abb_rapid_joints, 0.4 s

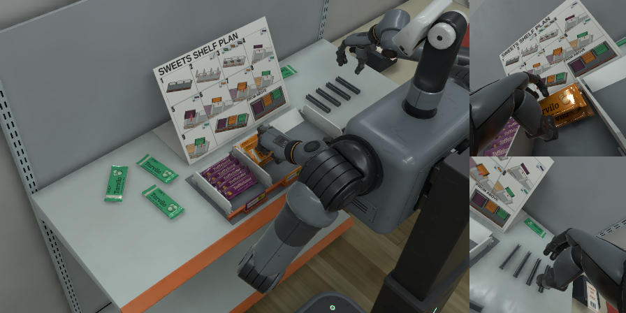R joints -22 73 10 134 50 -62 38, 469 -374 154, 0 0 -100, 100 0 0, 42, tips 17 17 124, 26 76 125, 6 76 125, -13 40 67. L joints 8 27 -68 115 -46 -79 89, 440 6 49, 45 -4 -89, -88 -15 -44, 24, tips 17 -19 108, 26 -74 109, 6 -45 64, -14 -43 57. Torso joints 736. Base. Camera -307 838 1194, 50 -47 -73, -66 -75 3
T_ROB_R: MoveAbsJ [-21.6,73.0,10.0,133.7,49.9,-61.6,37.8], vmax, fine, tool0;
T_ROB_R: g_MoveTo 42.2;
T_ROB_R: Set_thumb [16.7,17.2,123.7];
T_ROB_R: Set_index [26.2,76.1,125.0];
T_ROB_R: Set_middle [5.6,75.6,124.6];
T_ROB_R: Set_ring [-13.1,39.9,66.8];
T_ROB_L: MoveAbsJ [8.1,27.2,-68.4,115.5,-45.6,-79.2,88.7], vmax, fine, tool0;
T_ROB_L: g_MoveTo 24.1;
T_ROB_L: Set_thumb [16.6,-18.7,107.9];
T_ROB_L: Set_index [26.4,-73.8,109.1];
T_ROB_L: Set_middle [5.6,-44.9,63.6];
T_ROB_L: Set_ring [-13.5,-42.7,56.8];
Set_torso [736.4];
Set_base [0.0,0.0,0.0];

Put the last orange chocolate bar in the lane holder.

T_ROB_R: MoveAbsJ [-21.6,73.0,10.0,133.8,49.8,-61.7,37.9], vmax, fine, tool0;
T_ROB_R: g_MoveTo 42.4;
T_ROB_R: Set_thumb [16.8,17.2,123.7];
T_ROB_R: Set_index [26.7,76.1,125.0];
T_ROB_R: Set_middle [5.6,75.3,124.5];
T_ROB_R: Set_ring [-13.3,39.9,66.2];
T_ROB_L: MoveAbsJ [8.0,27.9,-69.4,112.1,-46.7,-77.0,92.8], vmax, fine, tool0;
T_ROB_L: g_MoveTo 8.9;
T_ROB_L: Set_thumb [17.7,-27.6,105.8];
T_ROB_L: Set_index [25.4,-65.8,106.1];
T_ROB_L: Set_middle [5.6,-45.0,63.5];
T_ROB_L: Set_ring [-13.4,-42.8,56.7];
Set_base [-0.1,0.1,0.0];
